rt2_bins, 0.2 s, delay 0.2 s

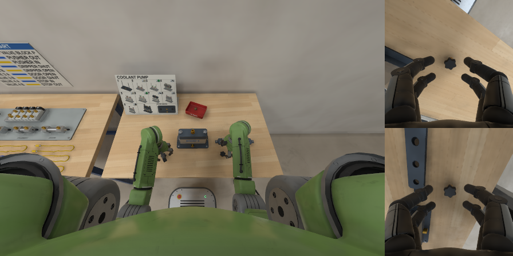R 381 -217 90, 0 0 -100, -98 -22 0, 56, tips 19 -36 146, 18 36 147, -18 36 147, -18 -36 146. L 348 176 98, 0 0 -100, -49 87 0, 53, tips 19 35 146, 18 -34 147, -18 -34 147, -18 34 146. Base. Head 0 60. Camera 98 0 850, 50 0 -87, 0 -100 0

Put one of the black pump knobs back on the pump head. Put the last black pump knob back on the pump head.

0 127 127 122 128 128 131 150 128 127 128 128 132 128 128 132 129 128 124 128 129 128 120 128 129 140 148 128 128 128 128 128 128 128 128 128 128 128 128 128 128 128 128 128
